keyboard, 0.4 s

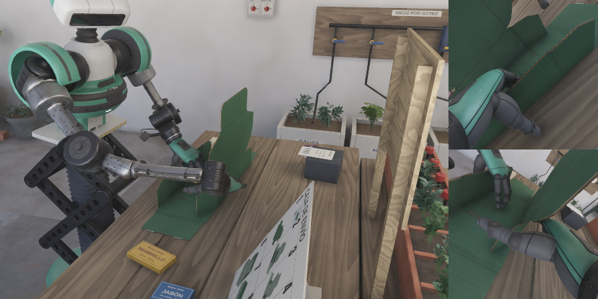R -20 587 929, -8 97 22, 33 -18 93, 96, tips 106 35 81, 26 141 100, 4 154 102, -18 145 97, -40 123 85. L -123 610 1119, 1 100 0, -84 1 55, 96, tips 15 10 124, 21 -104 125, 4 -106 125, -13 -105 122, -28 -102 104. Base. Camera 1406, 0 41 91, 100 0 0

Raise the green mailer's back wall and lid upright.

R> x15 thumb -3 4 0 L> x1 middle -1 2 1
